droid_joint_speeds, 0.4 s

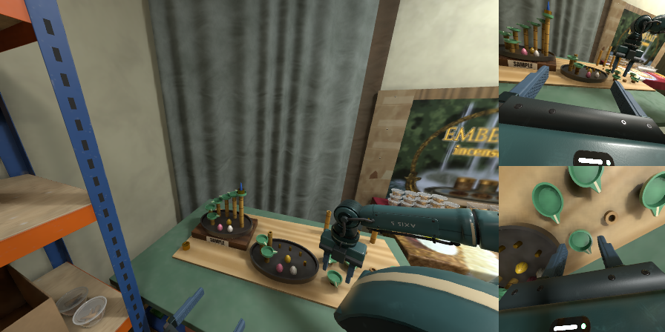R joints 73 112 -90 119 -92 72 -95, 244 -508 59, 0 0 -100, -98 -21 0, 54. L joints 28 22 -73 112 156 7 57, 344 -157 111, 33 -94 7, -94 -34 0, 110. Torso joints 355. Base. Head -38 18. Camera 103 -57 527, 75 -58 -31, -61 -79 0

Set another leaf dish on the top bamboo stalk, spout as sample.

[0.08, -0.05, -0.14, -0.03, -0.06, -0.05, 0.02, 0.51, -0.01, 0.00, 0.00, -0.01, -0.01, -0.01, 0.00, 0.00, 0.003, 0.000, 0.000, 0.000, 0.00, 0.00]
